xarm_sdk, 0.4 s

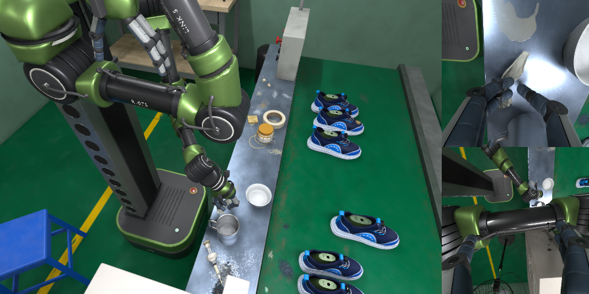R 262 -218 1399, 0 0 -100, 100 0 0, 126, tips 0 -75 146, 12 74 147, -12 74 147. L 451 -163 769, 12 0 -99, 99 0 12, 5, tips 0 11 145, 12 -11 147, -12 -11 147. Camera 573 -612 1680, -19 61 -77, 96 29 -1
right.set_servo_cartesian([262.2, -217.9, 1398.9, -179.9, -0.1, 90.0])
right.set_gripper_position(850)
right.move_thumb(0.0, -74.8, 145.6)
right.move_index(11.5, 73.6, 146.7)
right.move_middle(-11.5, 73.6, 146.7)
left.set_servo_cartesian([451.4, -162.6, 769.3, 173.1, 0.2, 89.9])
left.set_gripper_position(33)
left.move_thumb(0.0, 11.3, 145.4)
left.move_index(11.5, -10.6, 147.3)
left.move_middle(-11.5, -10.9, 147.4)

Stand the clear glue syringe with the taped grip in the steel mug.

right.set_servo_cartesian([262.3, -218.1, 1398.9, -180.0, 0.0, 90.0])
left.set_servo_cartesian([457.3, -149.7, 768.5, 173.1, 0.2, 89.9])
left.set_gripper_position(32)
left.move_thumb(0.0, 11.3, 145.8)
left.move_index(11.5, -10.3, 146.3)
left.move_middle(-11.5, -10.7, 146.9)
